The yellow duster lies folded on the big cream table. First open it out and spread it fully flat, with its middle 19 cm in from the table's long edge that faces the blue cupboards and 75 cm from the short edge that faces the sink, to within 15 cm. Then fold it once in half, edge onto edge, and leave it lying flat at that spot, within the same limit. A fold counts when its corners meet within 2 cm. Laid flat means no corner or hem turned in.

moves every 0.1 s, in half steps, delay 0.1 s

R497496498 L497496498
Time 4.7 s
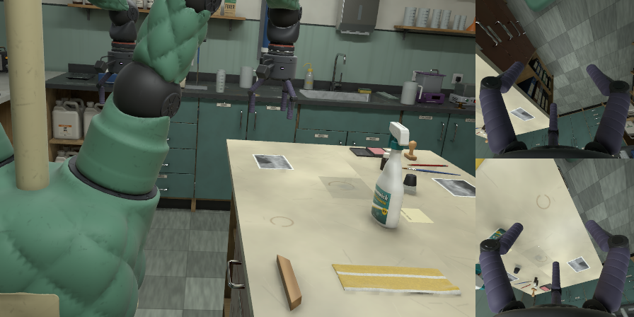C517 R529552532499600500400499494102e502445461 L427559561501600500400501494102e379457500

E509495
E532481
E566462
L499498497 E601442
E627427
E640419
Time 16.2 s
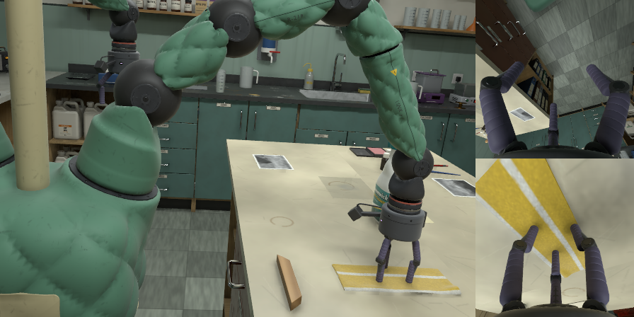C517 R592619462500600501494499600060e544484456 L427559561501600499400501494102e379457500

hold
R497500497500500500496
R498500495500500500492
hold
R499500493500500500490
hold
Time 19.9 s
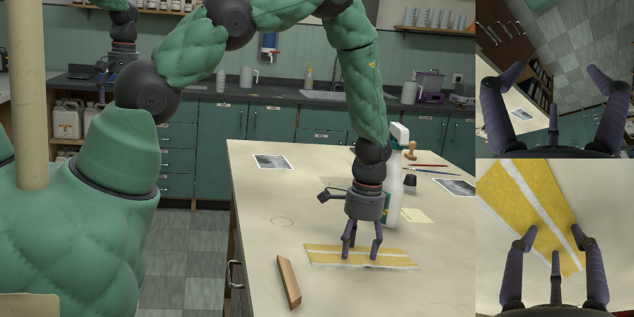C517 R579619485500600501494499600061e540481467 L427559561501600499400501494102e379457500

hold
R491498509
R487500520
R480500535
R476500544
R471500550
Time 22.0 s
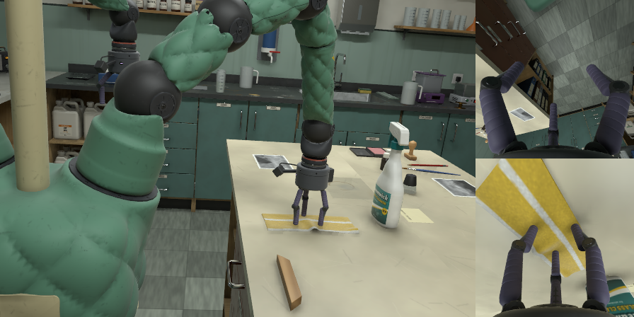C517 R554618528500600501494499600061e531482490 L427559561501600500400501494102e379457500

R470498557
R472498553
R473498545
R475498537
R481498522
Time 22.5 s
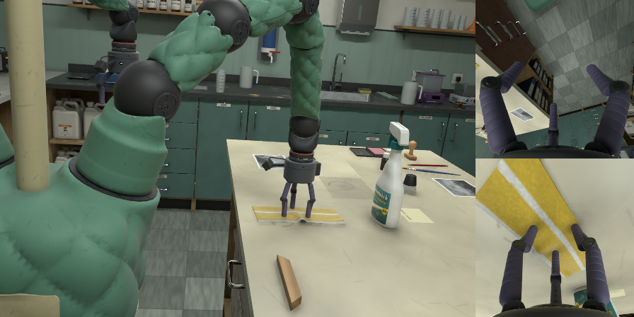C517 R548619540500600501494499600061e528484496 L427559561501600500400501494102e379457500

hold
hold
hold
R498490499 L529508493502510496494
R499484497 L560520489502520495489
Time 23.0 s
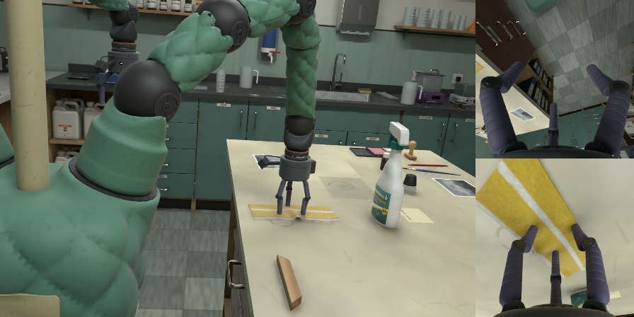C517 R547618542500600501494499600061e527484497 L428559561501600500400501495102e379457500

R499478497 L590534485501528492500
R503476497500500500503 L600538483501530492485
R506478501499504502500 L601540484501530492500
R514482504499510502497 L600540483501530492496
R518488508498516504500 L601540486502530490500
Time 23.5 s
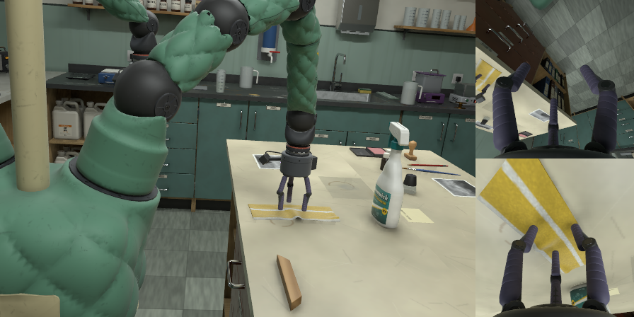C517 R548615542500600501496499600065e527482496 L447567559505600500401505515082e391463503

R524492511497520503491 L603540485502532490497
R528494510496522505500 L607538486502532490500
R531492514496524505493 L608536485502532490496
R535490514496528505500 L608534485502530490500
R535490514496528505500 L606532484502530490496
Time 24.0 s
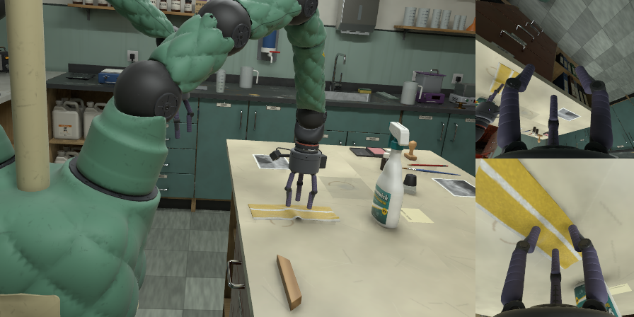C517 R554614545497600498511502599053e529485497 L469575557511599499407511536074e405471506

R538488513496530505500 L603532485502530490500
R536488512495530506495 L599532485502530490500
R538490513496528505500 L585534486504528491500
R535492514496528505500 L575534485503524493493
R535492516496526505500 L569538483505522494500
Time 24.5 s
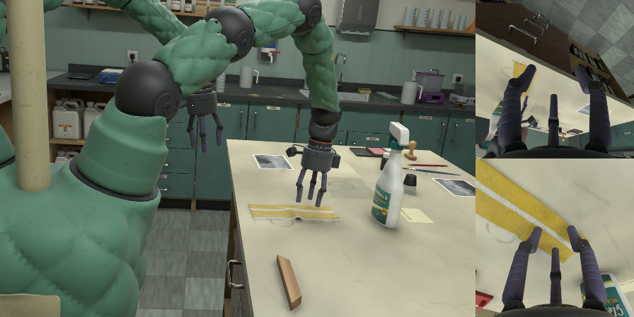C517 R562613548492600496531506595048e531490499 L488583555516599498417515554061e418480507

R531494514498524505497 L572544482504522491496
R527496512498520504500 L580550479506526492500
R524496511499516502500 L588556476507530490496
R515496507499510502500 L592558475507530490500
L595560474507530490496
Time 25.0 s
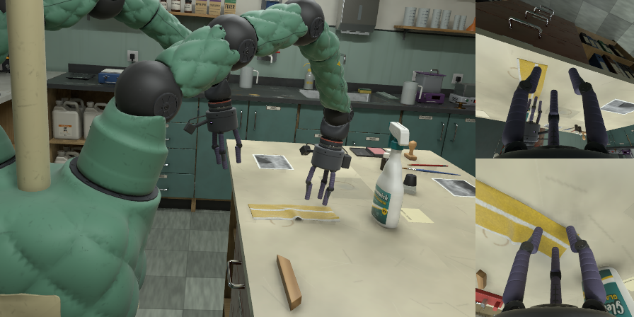C517 R567613551489599496544509590045e533495500 L505593551521598498430517569052e429492506

L589556476504530491500
L583550476504528491500
L573542478504524491500
L560534483506520492500
L539522487
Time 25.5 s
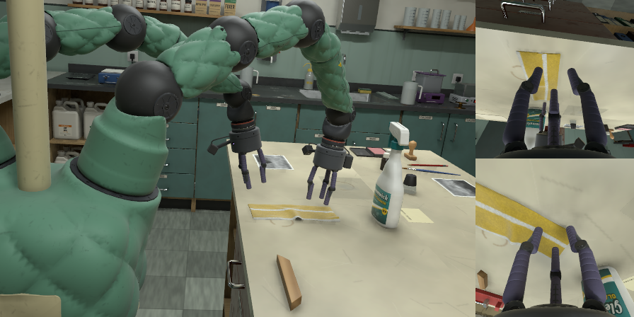C517 R568612551489599496544509589045e533495501 L522604547525597496444518581047e440508504

L518508493502506496503
L504500495501502498503
L497496497500500500503
L496498498500500500495
L497496497
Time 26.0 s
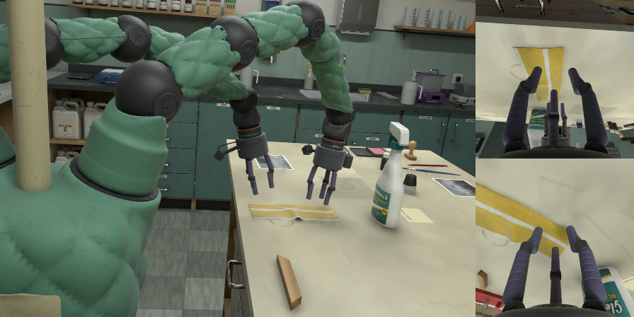C517 R567612551489599496544509589045e533495501 L524605547526596496447517583050e442511504

hold
L497496497500500500504
hold
hold
L496496498
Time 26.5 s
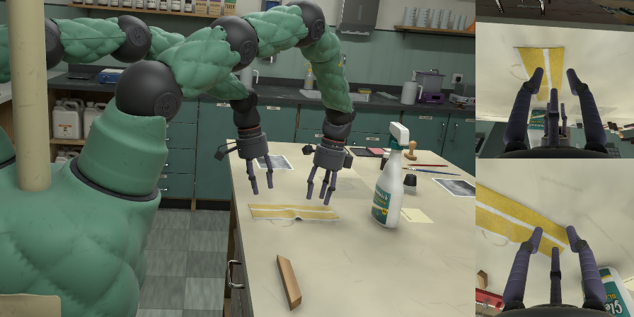C517 R567612551489599496544509589045e533495501 L525605547526596496447518583044e442511504

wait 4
L495494496
L494492495
hold
L495494496
hold
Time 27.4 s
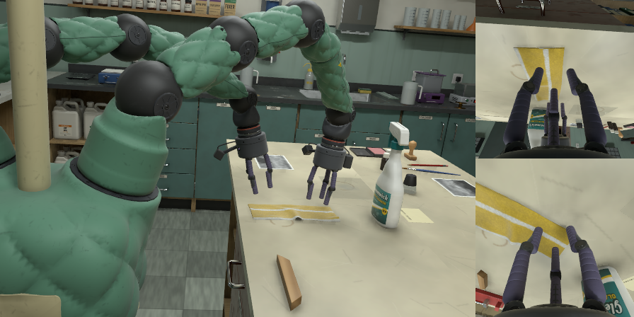C517 R567612551489599496544509589045e533495501 L524605547526596496447518583044e441510504

hold
R499500497 L501504498
R499502497 L503512497
R501506498 L505522498503500499500
R503510499 L507528499
R503512499 L508532501
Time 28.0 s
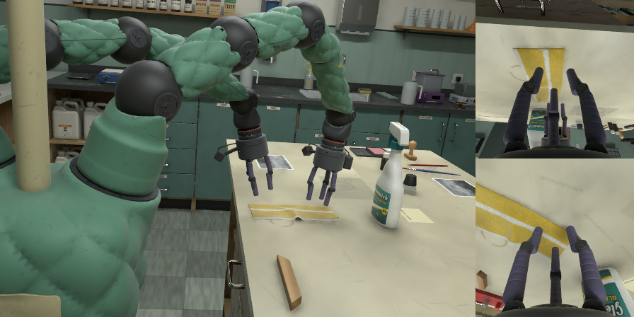C517 R568614551489599496544509589045e534497501 L525607547526596497447517583044e442513503

R501512498 L510532502
R499512497 L508530501
R499510497 L506524501
L503514499
R499500497
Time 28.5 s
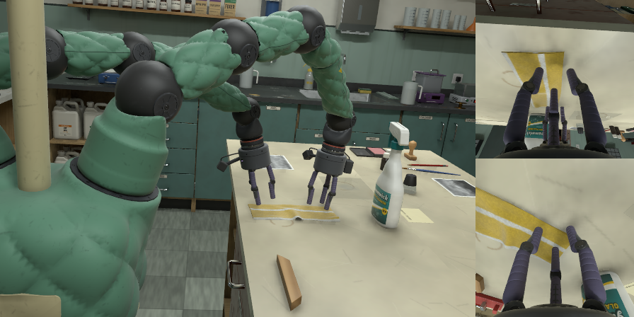C517 R568617551488599496544509589045e534499502 L527614547526597497447517583044e444521503

hold
hold
hold
L497500497
R499496497503502499500 L497502497502500501500
R499498497 L497506497
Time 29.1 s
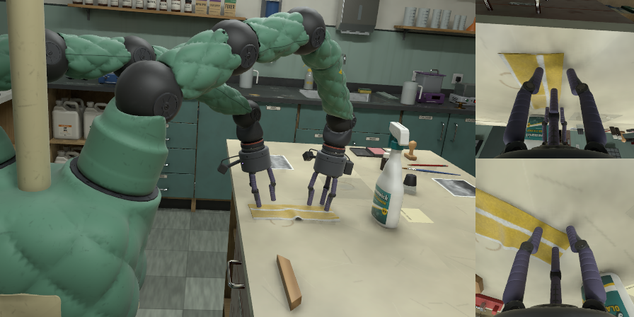C517 R569617551489599496544509589045e534499502 L527615548526596497447517583044e444522503

L499506497
R496500498 L498506499
L496504498
hold
hold
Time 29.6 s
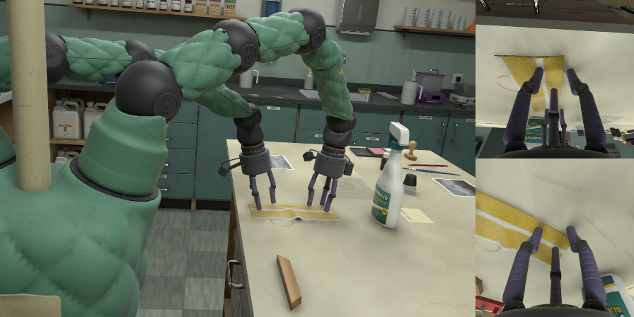C517 R568618552489599497545508589045e535499501 L528617548526597498447516583044e445523503

hold
R499498497500500500496 L495500496501500498497
R500498496500500500493 L494500493501500498494
R501498494
R501496492500500500489 L493502490500500500490
R501496492 L493500490
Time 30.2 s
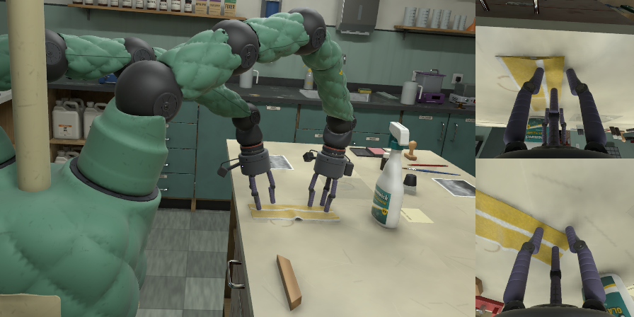C517 R569618551489599497545508589034e535499501 L527617547527596498447516583037e444522503

R501496492502500501497 L494500493500500500497
L494500493
R501498494 L494500493
R500498496500500500500
hold
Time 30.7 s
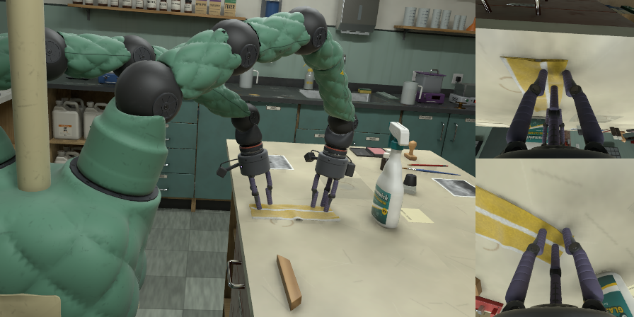C517 R569618550488599497545508589031e535499501 L527617547527596498447516583030e444521503

hold
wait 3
R496496498 L497498497502500501500
R496494498503500499500 L495498496504500502500
R496494498504500500500 L495496496506500501500
R497494497506500501500
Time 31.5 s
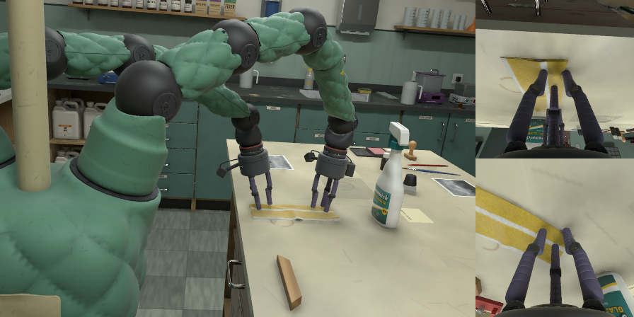C517 R569618550489599498545507589031e535499500 L527617547526597499447515583030e444520503

hold
hold
hold
hold
R500494496500500500496 L499496497502500501506
R501494494500500500493 L500494500502500501511
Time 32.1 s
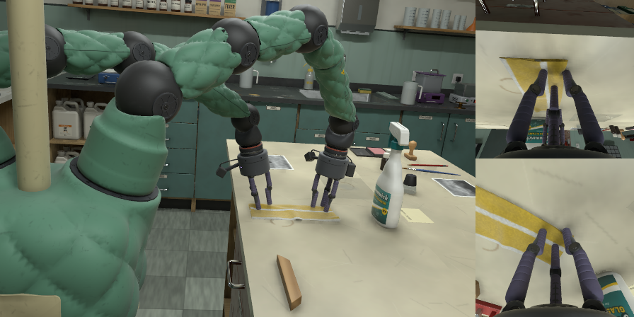C517 R569617550488599500545506589031e535498500 L527617546526597501447514584030e444519503

R501494492 L501492503
R501496492 L501492503500500500515
L500492504
L500492504
hold
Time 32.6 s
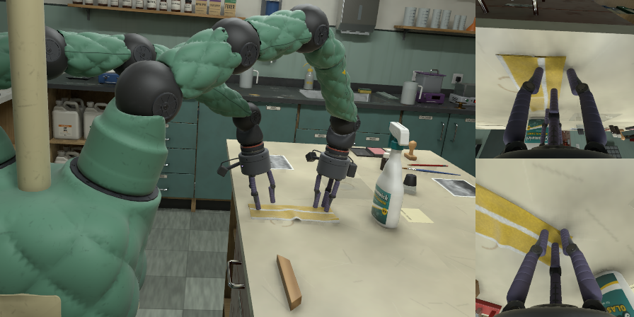C517 R570617549488599500545506589024e536498499 L527616547526597501447513584045e445520503

hold
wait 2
R494494493498500499509 L498496495501500498503
R494492489498500499518 L499496493501500498506
R491492485 L500496491
R491494485498500499527 L500496491502500501500
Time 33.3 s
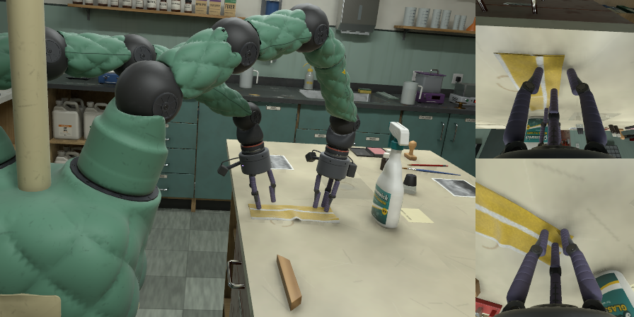C517 R570617548488599499545506589024e535497499 L528616547526596501447514584045e445520502

R490494487 L500498491
R492494490500500500500
R493494492504500500500 L498500495503500499500
R495496496506500501500
R497498497509500500500 L497498497503500499500
